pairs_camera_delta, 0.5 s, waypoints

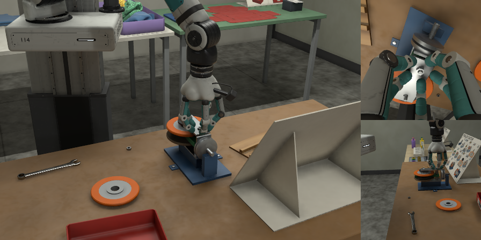R 53 15 1166, -1 90 44, -99 -5 9, 32, tips 0 -24 146, 23 -8 147, 14 19 147, -14 20 146, -23 -7 146. Camera 664, 1 -89 -45

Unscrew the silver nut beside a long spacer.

position x=+0 y=+1 z=+0 rotation rx=+0.1 ry=+9.0 rz=+4.2 grip=-3 thumb thumb_x=+0 thumb_y=+2 thumb_z=+0 index index_x=-3 index_y=+1 index_z=+0 middle middle_x=-2 middle_y=-2 middle_z=+0 ring ring_x=+1 ring_y=-3 ring_z=+0 little little_x=+2 little_y=+0 little_z=+0
